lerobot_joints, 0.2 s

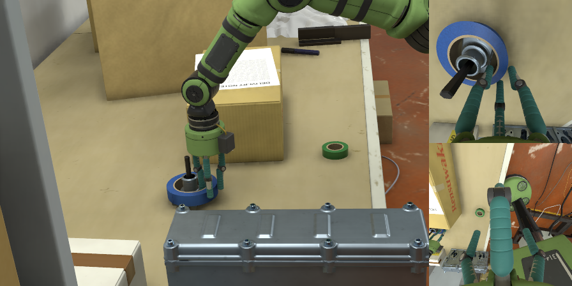R joints 107 13 -77 92 -72 105 -97, 413 10 311, 0 0 -100, 0 -100 0, 102. L joints -41 127 -24 85 -27 36 -45, 355 572 38, 1 0 -100, -20 -98 0, 32. Torso joints 755. Camera -765 1335 770, 74 -52 -42, -60 -79 -9
{"right_j1.pos": 107.3, "right_j2.pos": 12.5, "right_j3.pos": -77.5, "right_j4.pos": 91.6, "right_j5.pos": -72.0, "right_j6.pos": 105.2, "right_j7.pos": -96.7, "right_grip.pos": 100, "left_j1.pos": -41.2, "left_j2.pos": 127.0, "left_j3.pos": -24.3, "left_j4.pos": 84.7, "left_j5.pos": -26.9, "left_j6.pos": 36.5, "left_j7.pos": -44.6, "left_grip.pos": 31, "t1.pos": 755.0}

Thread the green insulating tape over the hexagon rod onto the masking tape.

{"right_j1.pos": 107.3, "right_j2.pos": 12.6, "right_j3.pos": -77.5, "right_j4.pos": 91.8, "right_j5.pos": -72.0, "right_j6.pos": 105.2, "right_j7.pos": -96.6, "right_grip.pos": 100, "left_j1.pos": -31.7, "left_j2.pos": 130.8, "left_j3.pos": -31.1, "left_j4.pos": 89.3, "left_j5.pos": -25.7, "left_j6.pos": 38.9, "left_j7.pos": -45.4, "left_grip.pos": 31, "t1.pos": 755.0}
